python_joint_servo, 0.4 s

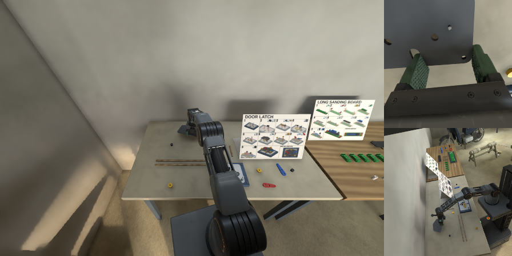R joints 4 67 52 0 61 23, 674 -40 918, 0 0 -100, -45 -90 0, 72. Torso joints 582. Base. Camera 21 145 1615, 71 -19 -68, -26 -97 0
arm.servo_j([0.064, 1.168, 0.903, -0.003, 1.068, 0.399])
arm.gripper.move(0.072)
torso.move(0.582)
base.move(0.000, 0.000, 0.000)

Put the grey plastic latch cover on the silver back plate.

arm.servo_j([0.119, 0.875, 1.360, 0.002, 0.907, 0.279])
arm.gripper.move(0.062)
